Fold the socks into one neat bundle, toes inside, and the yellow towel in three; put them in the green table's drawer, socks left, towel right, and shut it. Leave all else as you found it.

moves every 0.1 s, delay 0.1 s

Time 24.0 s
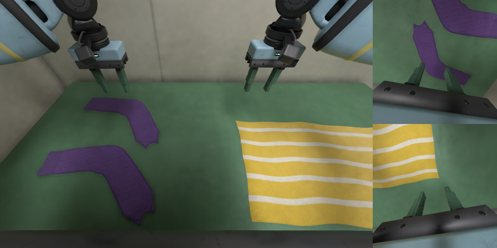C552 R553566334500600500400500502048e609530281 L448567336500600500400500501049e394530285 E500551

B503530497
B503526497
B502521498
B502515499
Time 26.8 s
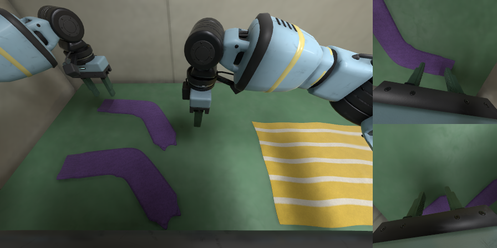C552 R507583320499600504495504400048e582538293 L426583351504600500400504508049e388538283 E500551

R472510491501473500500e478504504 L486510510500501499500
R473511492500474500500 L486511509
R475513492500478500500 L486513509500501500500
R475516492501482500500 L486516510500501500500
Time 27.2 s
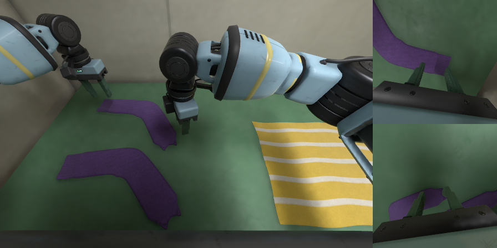C552 R495588316498600504534505406048e572540295 L420588355505600499401505510049e389540284 E500551

R478521492501489500500 L485521511
R481525493500496500500 L485525510e505507503
R486521496 L488521508
R491515497 L492514506
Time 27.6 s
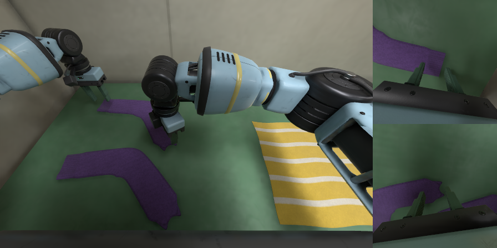C552 R485597313498600504547505412048e563545296 L413597360505600499401506511049e391544285 E500551

R495507498 L496507503
hold
R500500500 L500500500
hold
R500501500 L500501500
R499507501 L501507498
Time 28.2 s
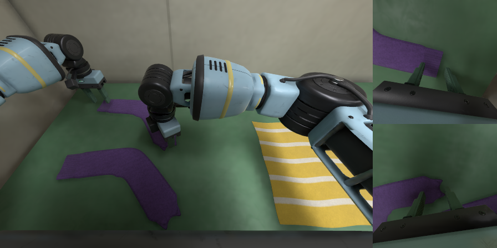C552 R483600313497600505547505412048e561547296 L412600361505600499401505511049e392545286 E500551

R497513502 L503513496
R498512502 L502513497
R499508501 L501509499
R500504500
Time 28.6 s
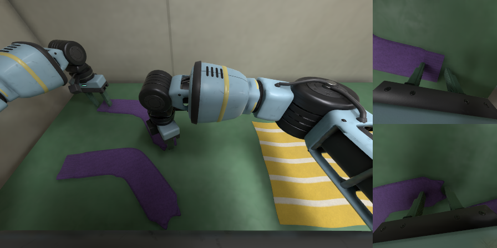C552 R483604313498600505547505412048e560549295 L412604360505600499401505511049e391547285 E500551

R500502500
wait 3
R500501500
R500502500 L501504499
R500503500
hold
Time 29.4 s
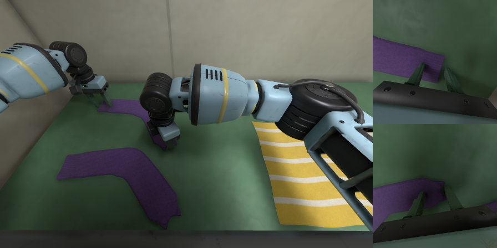C552 R483605313497600505547505412048e560550296 L412605360505600500401505511049e391548285 E500551

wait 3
R499503502500500500488 L502504499500500499488
R498503504 L505504499
R497503507501500500477 L508504499499500499477
R497503507 L509504500
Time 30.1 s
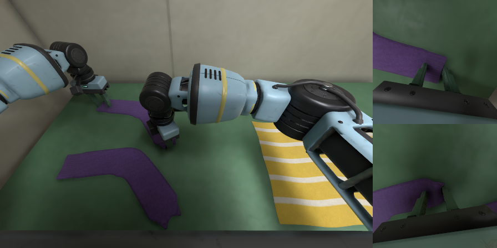C552 R482606314497600505547505412030e560550296 L413605360505600500401505511031e391548285 E500551

R497503506500500500490 L507504500500500500490
R497503506500500500490 L507504499500500500490
R497503506499500499493 L505504499499500500492
R496503507499500499493 L507504499499500500493
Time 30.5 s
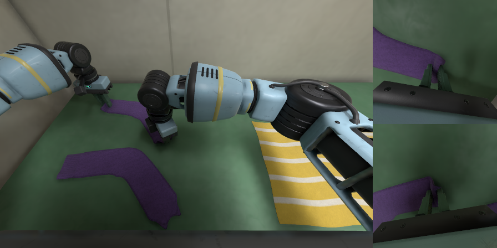C552 R481605317497600505547506412008e558550296 L416605360505600500401505511009e392548286 E500551

R497503505500500500500 L505504500500500500495
R498503502500500500495 L503504501
hold
L500505501
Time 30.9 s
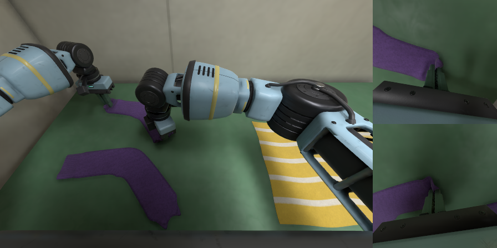C552 R480605318498600505547505412003e556550295 L418605360505600500401505511003e392548286 E500551

hold
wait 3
R501497500 L502499500
R503490499 L505491500
R506479497 L508479500
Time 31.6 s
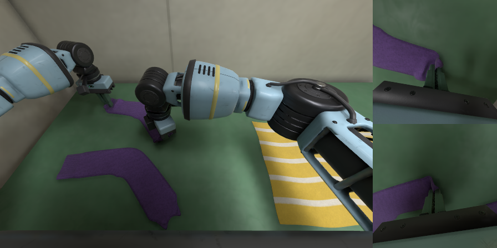C552 R480604318498600505547505412003e556550295 L419604360505600500401505511003e392548286 E500551

R509470495 L511470499
R510466495 L513466499
R510467495 L514467499
R512470495500501500500e512482500 L516470498499501500500e507483504
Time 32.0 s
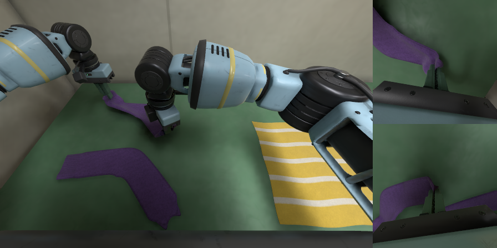C552 R484591316498600505547505412003e560544296 L424591359505600500401505511003e393543287 E500551

R515475493500502500500e514484500 L520474498499502500500
R521481489499504500500e521490499 L529482497500504501500
R526489486498506500500 L537490496500506501500
R530493486498507499500 L540492496500507501500
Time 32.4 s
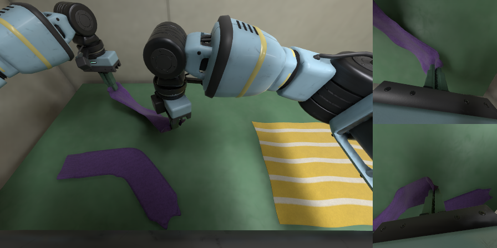C552 R492582312497600505543505410003e567538296 L435582358504600499401504515003e397538289 E500551

R531495485498507499500 L541494496500507501500
R530494484499508499500 L541494496500507501500
R530494484499508499500 L541494496500508501500
R530494485498507499500 L541494496500508501500e525495508
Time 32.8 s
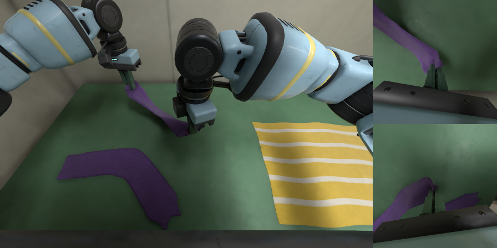C552 R505579305499600503532503405003e580538294 L453579356503600499404503526003e406536293 E500551

R531494485498507499500e529496491 L541494495500507501500e525493507
R530494485499507499500e529494490 L540494496501507501500e526494506
R528494485499507500500 L539494496501507501500e528495506
R522496488498506500500 L530497496500506501500e524496505
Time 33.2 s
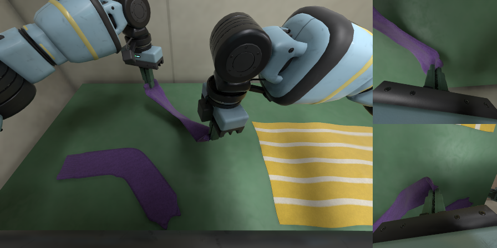C552 R518576298500600502522502402003e593536290 L471576353501600500407501537003e418533296 E500551

R515497493499504499500 L520497498500504500500
R507499496 L509499500
L502500500
hold
